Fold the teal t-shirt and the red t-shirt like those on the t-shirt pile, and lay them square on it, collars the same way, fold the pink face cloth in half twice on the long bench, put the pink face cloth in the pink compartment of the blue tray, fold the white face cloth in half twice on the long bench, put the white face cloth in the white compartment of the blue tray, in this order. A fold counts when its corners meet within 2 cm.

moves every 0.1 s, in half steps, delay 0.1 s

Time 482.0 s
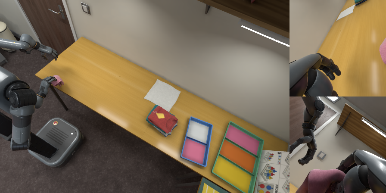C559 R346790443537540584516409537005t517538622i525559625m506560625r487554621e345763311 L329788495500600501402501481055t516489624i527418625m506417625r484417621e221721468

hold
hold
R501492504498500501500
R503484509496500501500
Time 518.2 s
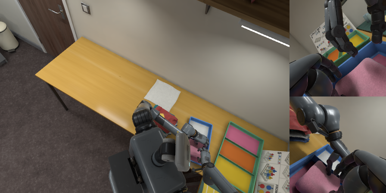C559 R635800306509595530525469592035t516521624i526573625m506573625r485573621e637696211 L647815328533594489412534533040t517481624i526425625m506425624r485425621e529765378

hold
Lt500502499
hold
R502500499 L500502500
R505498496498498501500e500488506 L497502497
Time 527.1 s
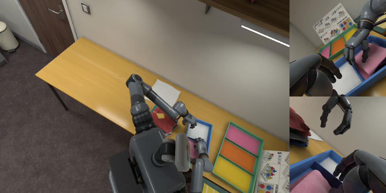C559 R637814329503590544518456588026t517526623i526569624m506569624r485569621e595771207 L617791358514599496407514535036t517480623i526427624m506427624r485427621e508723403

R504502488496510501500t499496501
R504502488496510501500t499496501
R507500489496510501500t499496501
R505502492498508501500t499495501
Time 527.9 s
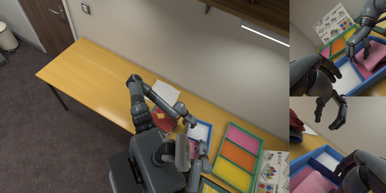C559 R639814326506591541528459587030t517523624i526570625m506570624r485570621e587774207 L617791358514599496407514535036t517480623i526427624m506426624r485427621e508723403

hold
R500502500497500499500t499495500i500501500m500501500r500501500
R500500500496500499500
R499498498492500503500t499493500i500503500m500503500r500503500
R497494499487498505500t500493500i500503500m500503500r500503500
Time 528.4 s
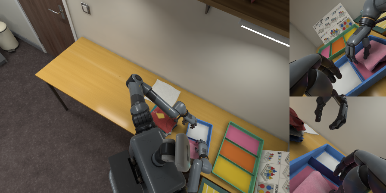C559 R639814325506592539528461587032t516522624i526570625m506571624r485571621e587775208 L617791358514599496407514535036t517480623i526427624m506427624r485427621e508723403

R496492499481496507500t500493500i500503500m500503500r500503500
R493492498477496506500t500492500i500504500m500504500r500504500
R493492498475498507500t500494500
R494494500475498507500t500492499i501506500m500506500r499506500
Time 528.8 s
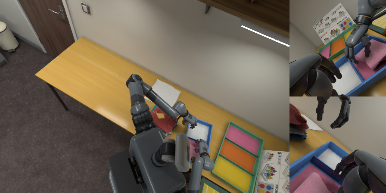C559 R638813325502596527528474592042t516515624i526574625m506574624r485575621e591774210 L617791358514599496407514535036t517480623i526427624m506427624r485427621e508723403

R494496500476496509500t501495499i500503500m500503500r500503500
R493498498477496508500t501496500i501507500m500507500r499507500
R493500498479498508500t501500500i500504500m500504500r500504500
R494502500479498508500t500496501i501508500m500508500r499508500
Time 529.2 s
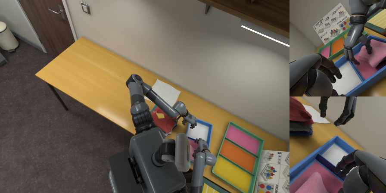C559 R636812324496599509527492596055t517509623i527580625m506580624r484580621e597773215 L617791358514599496407514535036t517480623i526427624m506427624r485427621e508723403

R494504500481498507500t500500501i500502500m500503500r500502500
R495506498483500506500t500494500i501506500m500506500r499506500
R497506497487500505500t500495500
R499506498491500503500t500494500
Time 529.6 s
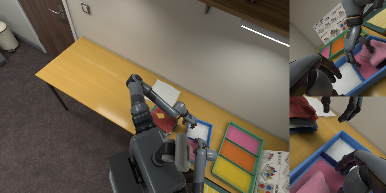C559 R635813323491599495526507596063t517507624i527586625m506587624r484586621e601771219 L617791358514599496407514535036t517480623i526427624m506427624r485427621e508723403

R499508498492500503500t500496500
R499510498492500503500
R500510500494498502500
R500510500494500502500
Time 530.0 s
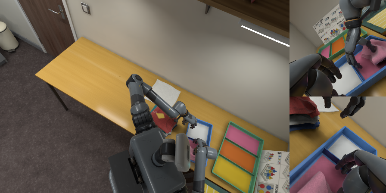C559 R634815322488599489526514596071t517502624i527590625m506590624r484590621e603771221 L617791358514599496407514535036t517480623i526427624m506427624r485427621e508723403

R500510500496500499500
R500508500497500499500t500500499
R500506500
Rt500501500
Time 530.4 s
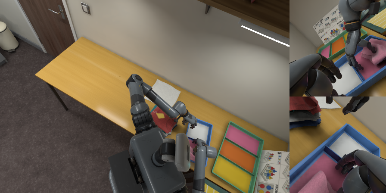C559 R634817322488598486526517595071t517501624i527590625m506589624r484590621e603771223 L617791358514599496407514535036t517480623i526427624m506427624r485427621e508723403

Rm500501500
Rt500502500
Rt500502500m500502500
Rt500504500i500497500m500499500r500498500
R497502499498494501500t500505501r501493500
R494500496498486501500t500512500i500494500m500496500
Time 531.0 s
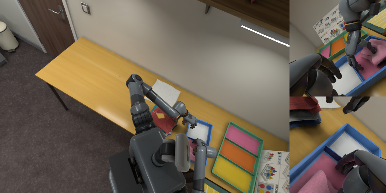C559 R634817322488598486526517595069t517503623i527589625m506589624r484590621e603771223 L617791358514599496407514535036t517480623i526427624m506427624r485427621e508723403

R492500495497484499500t501524499i499488500m500492500r500495500
R492500495497484499500t501526497i499486499m500491499r500497500
R492498496497484499500t500497500i500499500m500497500r500499500
R492500496496484499500t500489501i500502500m500498500r500497500
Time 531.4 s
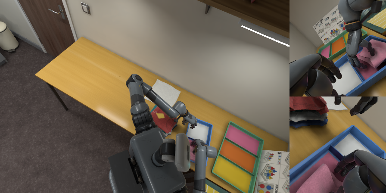C559 R633817321490598482515519597039t517524623i526577624m506581624r484583621e605769223 L617791358514599496407514535036t517480623i526427624m506427624r485427621e508723403

R494502496496486499500t499485501
R496502495496486499500t500496500i500498500m500498500
R496500495495484498500t500503500m500500501r501494500
R495500493495484498500t501514499i500494500m500498500 L499500498
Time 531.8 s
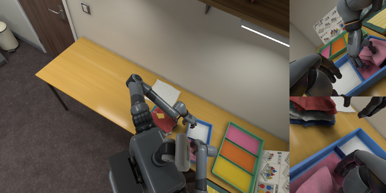C559 R632817321493597478505522597049t517513623i526579625m506579624r484580621e607768223 L617791358514599496407514535036t517480623i526427624m506427624r485427621e508723403

R495500493493484498500t500504500i500496500m500495500r500496500
R496500495493486498500t500503500i500495500r500496500
R499500496493490498500t499501500m500495500
R501500496491496499500t500502500i500496500m500495500r500495500
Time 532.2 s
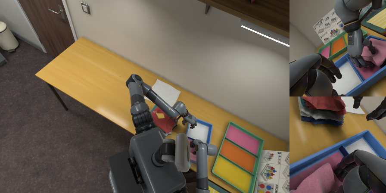C559 R631817319498596473494527596036t517521623i526573625m506575624r485574621e610766224 L617791358514599496407514535036t517480623i526427624m506427624r485427621e508723403

R500502494490498497500t500503500i500497500m500495500
R501502496490498497500t500504500i500497500m500499500r500495500
R501502497t501518495i499489497m500495498r500495500
Rt503530489i499482494m500491497
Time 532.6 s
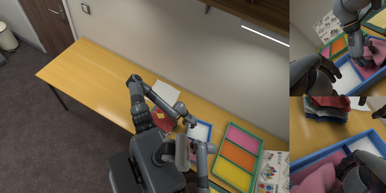C559 R631817318500594466492533594028t517525623i526569625m506570625r485569621e611765226 L617791358514599496407514535036t517480623i526427624m506427624r485427621e508723403

Rt503525491i499485496r500497500
R499500498t501511497i499494499m500495500r500497500
Rt500503500i500496500m500498501r500496500
Rt500501501i500497500r500496500
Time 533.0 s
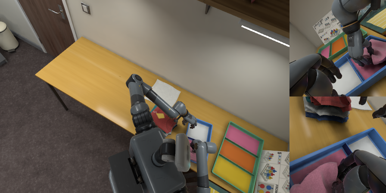C559 R631817318500594466491534594006t518540620i525561623m506564623r486564621e612765226 L617791358514599496407514535036t517480623i526427624m506427624r485427621e508723403

Rt500499501i500497500r500496500
Rt500498501i500498500r500496500
Rt500497501i500499500m500499500
Rt499497501
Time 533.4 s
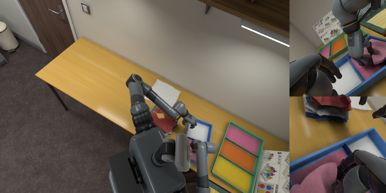C559 R631817318500594466492534594009t518537621i525561624m506564624r486559621e612765226 L617791358514599496407514535036t517480623i526427624m506427624r485427621e508723403

Rt499497501
Rt499497501i500500501
hold
Rt500498501r500499500
Ri500499499
Rt500502500i500497499m500498500
Rt501514496i499491497m500495499r500499500
Rt503526489i499485494m500492497
Rt505534483i498480491m500489495r500499500
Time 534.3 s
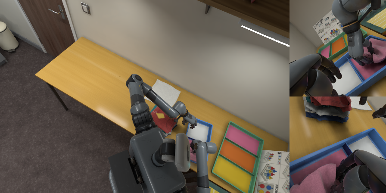C559 R631817318500594466492534594010t517534623i525559624m506562624r487557621e612765226 L617791358514599496407514535036t517480623i526427624m506427624r485427621e508723403

Rm500491496r500499500
hold
Rm500491497r500499500
R501500502500502500500t504530485i498480492r500498500
R502500506500504500500
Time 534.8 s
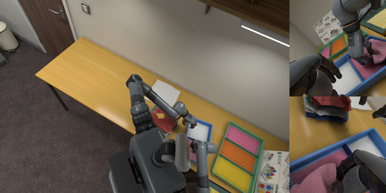C559 R631817318500594466492534594003t518539621i525558624m506558623r487555621e612765226 L617791358514599496407514535036t517480623i526427624m506427624r485427621e508723403

R505498509503508501500t504531484i498479491m500490496
R510494511503512501500i498478491r500498500
R513494512503514501500i498478490
R514492514504514501500t505532483m500489495
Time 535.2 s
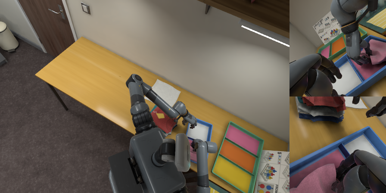C559 R633816320497594467498533594002t517539622i524558625m506558624r487553621e611765227 L617791358514599496407514535036t517480623i526427624m506427624r485427621e508723403

R514492514504514501500i498478490
R513490512504516501500
R512488510506516500500r500499500
R509490507506514500500
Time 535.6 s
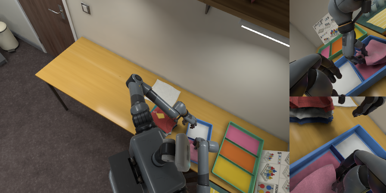C559 R635814323493595471509529595002t517540622i524558625m506558624r487552621e611766229 L617791358514599496407514535036t517480623i526427624m506427624r485427621e508723403

R507488506506514500500
R504486505506514498500
R501484504506512498500
R503484501507512495500
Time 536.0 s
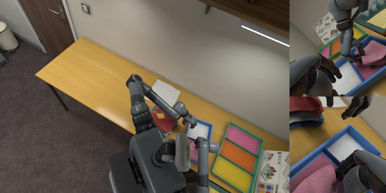C559 R637812324491597476519525595002t516540622i524558625m506558624r487552621e610767228 L617791358514599496407514535036t517480623i526427624m506427624r485427621e508723403

R503486501505510496500
R501490502503506497500
hold
hold
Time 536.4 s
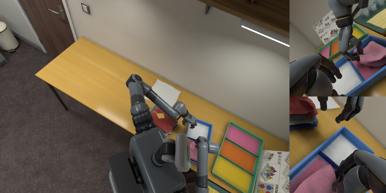C559 R637809325492598480525521594002t516540622i524558625m506558624r487552621e608768227 L617791358514599496407514535036t517480623i526427624m506427624r485427621e508723403

hold
hold
R499496496504500499500
R498490494508502497500
R497484491513502495500
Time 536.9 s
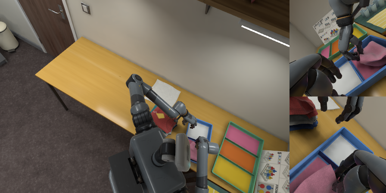C559 R637809324493598482525519595002t516540622i524558625m506558624r487552621e608768226 L617791358514599496407514535036t517480623i526427624m506427624r485427621e508723403

R496480489518500491500
R496478484522500490500
R496476482523502492500
R496476482523502492500
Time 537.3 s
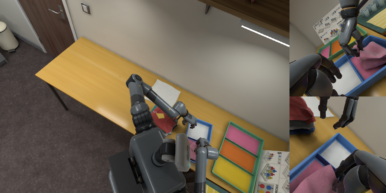C559 R636804322499600496527504596001t516540621i525558625m506558624r487552621e604769219 L617791358514599496407514535036t517480623i526427624m506427624r485427621e508723403

R496478482523502492500
R495482481521502492500m500488495
R495484481521500494500
R494486477523500494500i498476489
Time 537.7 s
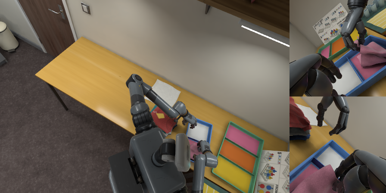C559 R636800319505599512528487595001t516541621i525559625m506559625r487552621e597771209 L617791358514599496407514535036t517480623i526427624m506427624r485427621e508723403

R490488474523502494500t506531484
R490486474523502494500
R490486474521502494500m500487494r500499500
R492488477519500493500i498475489
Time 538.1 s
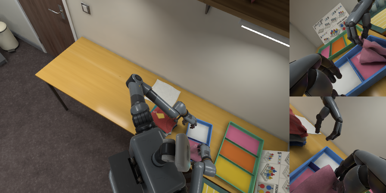C559 R634796314509595529527469591001t516542621i525560626m506559625r487552621e588770199 L617791358514599496407514535036t517480623i526427624m506427624r485427621e508723403

R495492481517500494500
R497494486512500498500i498474488
R497496491508500499500t506531483m500486493
hold
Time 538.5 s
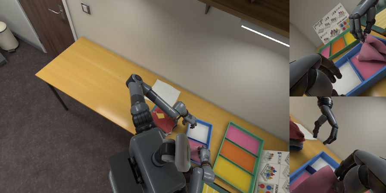C559 R633794311512591539526459587001t516542621i525560626m506559625r487551621e582768192 L617791358514599496407514535036t517480623i526427624m506427624r485427621e508723403

hold
R500500500
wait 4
R499500504498500501500
R499502509494500502500
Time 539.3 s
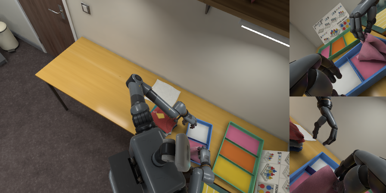C559 R633794310513591540526458587001t516543621i525560626m506559625r487551621e581768191 L617791358514599496407514535036t517480623i526427624m506427624r485427621e508723403

R497504516491500503500
R497506520486500503500
R496506525482500504500
R495508527481500507500r500499500
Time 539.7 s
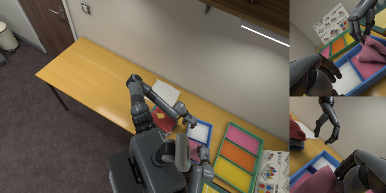C559 R632795313511593534527464589001t516542621i525560626m506559625r487551621e584770195 L617791358514599496407514535036t517480623i526427624m506427624r485427621e508723403

R497512527483500506500
R501512525482500504500
R502512523481500505500
R504514522481502505500
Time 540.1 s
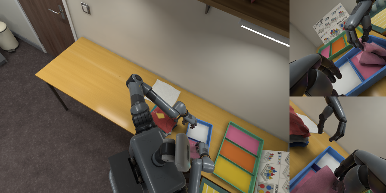C559 R632798318507598521528478593001t516542622i525559626m506559625r487550621e590772204 L617791358514599496407514535036t517480623i526427624m506427624r485427621e508723403

R502518523481502507500
R502518523479502508500m500486494
R501520521479500506500
R501520519481502505500
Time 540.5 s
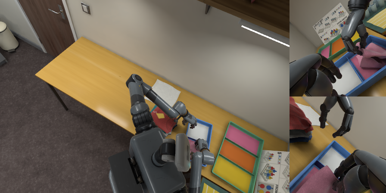C559 R632802323502600506530493595001t516542622i525559626m506559625r487550621e596773214 L617791358514599496407514535036t517480623i526427624m506427624r485427621e508723403

R498516513487502505500
R499510509492500503500
R499506504496500501500
hold
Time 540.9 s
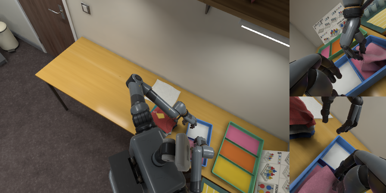C559 R632805325499600496531504595001t516541622i525559625m506558625r487550621e600772220 L617791358514599496407514535036t517480623i526427624m506427624r485427621e508723403

hold
hold
R503502501494496502500
R506506504489492504500
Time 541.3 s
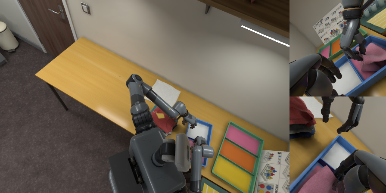C559 R632806326499600495531505595001t516541622i525559625m506558625r487550621e600772221 L617791358514599496407514535036t517480623i526427624m506427624r485427621e508723403

R508512510481486505500
R509516512477482506500
R509514512474482505500
R510512509474482505500
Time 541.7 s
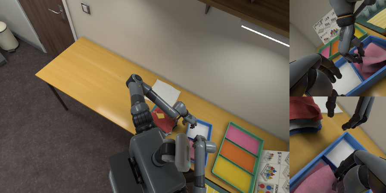C559 R634808327496598480520520596001t516541622i525558625m506558625r487550621e606769227 L617791358514599496407514535036t517480623i526427624m506426624r485427621e508723403

R507510508478484504500
R505510509480484503500i498475489
R507510506479484501500
R508510505481486501500
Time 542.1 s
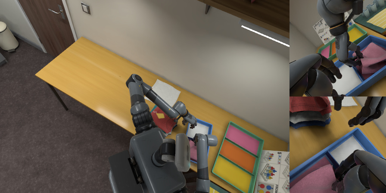C559 R635811328497593463507537593001t517540622i524558625m506557625r487550621e612765237 L617791358514599496407514535036t517480623i526427624m506427624r485427621e508723403

R506510504484486502500t506534482r500499500
R504506505485488501500
R503504503489492500500m500488494
R503504501491494499500t505535481i498475488
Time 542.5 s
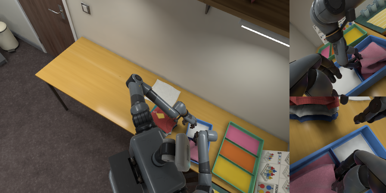C559 R637812329501588452498548588001t517540623i524558625m506557625r487549621e615761244 L617791358514599496407514535036t517480623i526427624m506426624r485427621e508723403

hold
hold
hold
hold
R501498502506502500500t505532484i498477490m500489495r500501500
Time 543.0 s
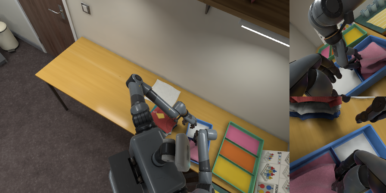C559 R637813329502586450497550586001t517540623i524558625m506557625r487549621e616760247 L617791358514599496407514535036t517480623i526427624m506426624r485427621e508723403

R502496506513506500500t502518492i499486494m500494497r500504500
R502496506519510499500t500500499i500498498m500501499r499508500
R502496506521510499500t500496501i500500499m500501500r499508500
R500496506517508500500t500491501i500504499m500505500r499508500
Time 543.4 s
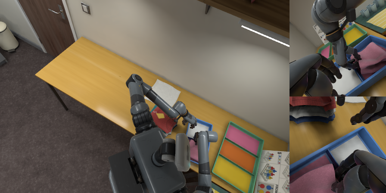C559 R637812330500591459502541591004t517538623i525559625m506559625r487555621e615761244 L617791358514599496407514535036t517480623i526427624m506427624r485427621e508723403

R503494508513508500500t500494501i500502500m500503500
R505494507511508500500t500491500i501506499m500506499r499507500
R502494506508506499500t500498500i500502500m500502500r500503500
R504494505508506499500t500497500i500504500m500504500r500505500
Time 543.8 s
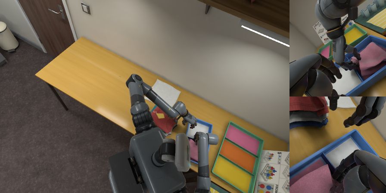C559 R638811332498595468507532595018t516529624i525563624m506563624r486563621e613764240 L617791358514599496407514535036t517480623i526427624m506427624r485427621e508723403

R505492507508506499500
R505486507510506498500t500498500i500503500r500503500
R504482505512506498500m500502500r500502500
R504478505513508500500
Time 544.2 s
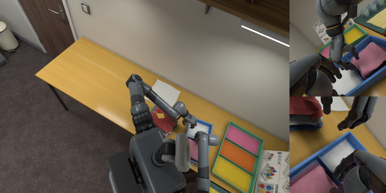C559 R639809334498597475512525596023t516527624i525566624m506566625r486567621e612764239 L617791358514599496407514535036t517480623i526427624m506427624r485427621e508723403

R505476507513508500500t500498500i500501500r500501500
R507474508512506498500m500501500r500501500
R507474506512504498500i500502500m500501500r500502500
R508472505514500497500m500501500
